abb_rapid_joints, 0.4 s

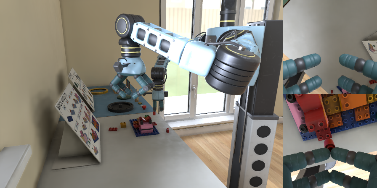R joints 75 46 -105 123 -113 75 -12, 344 -132 97, 0 0 -100, 5 -100 0, 0, tips 18 -7 109, 19 9 110, -19 6 108, -19 -6 108. L joints 63 71 -46 112 -92 110 18, 423 339 318, 0 1 -100, 94 -34 0, 22, tips 19 19 109, 19 -19 109, -19 -19 109, -19 19 109. Torso joints 710. Base. Camera 337 970 511, 9 -96 -27, -100 -8 -1
T_ROB_R: MoveAbsJ [75.1,46.4,-104.5,122.8,-112.9,75.0,-11.9], vmax, fine, tool0;
T_ROB_R: g_MoveTo 0.0;
T_ROB_R: Set_thumb [18.5,-7.0,108.9];
T_ROB_R: Set_index [18.6,8.8,109.7];
T_ROB_R: Set_middle [-18.6,6.3,108.3];
T_ROB_R: Set_ring [-18.6,-6.3,108.3];
T_ROB_L: MoveAbsJ [63.0,71.2,-46.2,112.2,-91.7,109.9,17.6], vmax, fine, tool0;
T_ROB_L: g_MoveTo 22.1;
T_ROB_L: Set_thumb [18.5,19.1,109.2];
T_ROB_L: Set_index [18.6,-19.2,109.1];
T_ROB_L: Set_middle [-18.6,-19.1,108.9];
T_ROB_L: Set_ring [-18.6,19.4,109.3];
Set_torso [710.1];
Set_base [0.0,0.0,0.0];

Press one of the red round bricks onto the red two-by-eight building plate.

T_ROB_R: MoveAbsJ [72.4,44.6,-107.9,119.0,-117.0,70.7,-11.6], vmax, fine, tool0;
T_ROB_R: Set_thumb [18.5,-4.0,107.8];
T_ROB_R: Set_index [18.6,3.8,104.7];
T_ROB_R: Set_middle [-18.6,3.7,106.8];
T_ROB_R: Set_ring [-18.6,-4.6,106.2];
T_ROB_L: MoveAbsJ [62.9,71.2,-46.2,112.2,-91.7,109.8,17.6], vmax, fine, tool0;
T_ROB_L: g_MoveTo 22.3;
T_ROB_L: Set_thumb [18.5,18.8,109.1];
T_ROB_L: Set_index [18.6,-19.5,109.2];
T_ROB_L: Set_middle [-18.6,-19.4,109.1];
T_ROB_L: Set_ring [-18.6,19.4,109.4];
